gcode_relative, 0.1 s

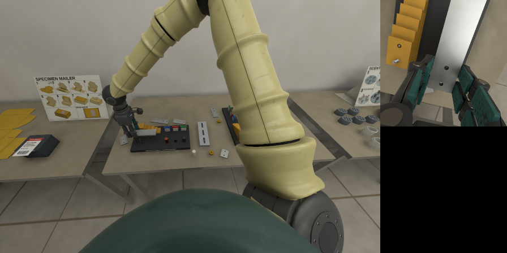R 663 27 128, 1 0 -100, -91 41 -1, 40. Base. Head -28 47. Camera 119 -37 653, 60 -32 -73, -47 -88 0

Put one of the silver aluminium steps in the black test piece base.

G91 G1 X-0.7 Y-0.4 Z-4.8 A0.0 B0.0 C0.0 S27.7
